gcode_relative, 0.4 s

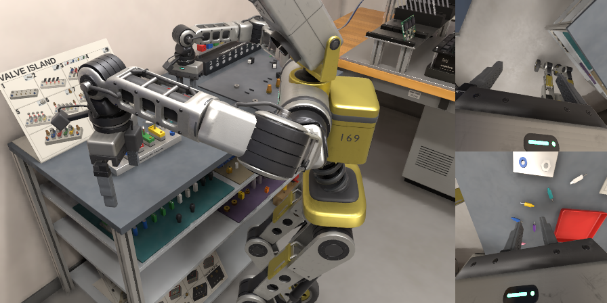R 435 -304 134, 0 0 -100, 97 -24 0, 35. L 385 383 317, 0 0 -100, 0 -100 0, 110. Base. Camera 103 933 805, 12 -80 -59, -99 -15 1

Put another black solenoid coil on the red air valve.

T1 G91 G1 X-56.9 Y-80.9 Z-5.6 A0.1 B0.0 C-24.3 S35.1
